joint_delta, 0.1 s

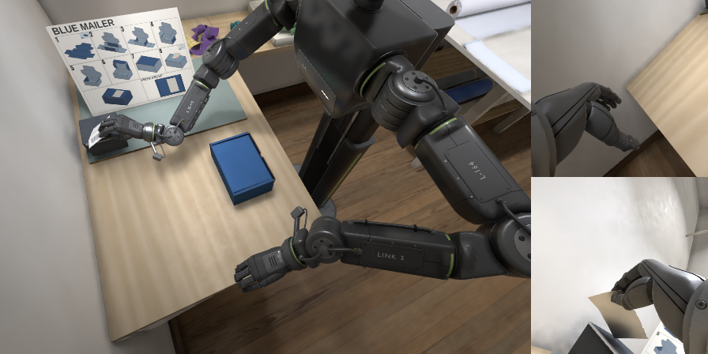R joints 45 19 -75 51 -68 -67 129, 704 -205 929, 89 -30 -35, 33 -11 94, 0, tips 12 35 104, 18 45 105, 4 45 105, -10 44 102, -23 42 92. L joints 88 93 -111 128 34 -37 58, 443 351 981, 17 -2 -98, -98 9 -17, 66, tips 12 0 105, 18 -79 105, 4 -78 106, -10 -79 102, -23 -80 90. Torso joints 791. Base. Camera 515 426 1597, -28 -40 -87, -90 42 9

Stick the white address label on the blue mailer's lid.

R522529489576512468456500t502509497i499494498m499498499r500500500l500500500 L500501500500501500499499t500500500i500500500m500500500r500500500l500500500 B500500500
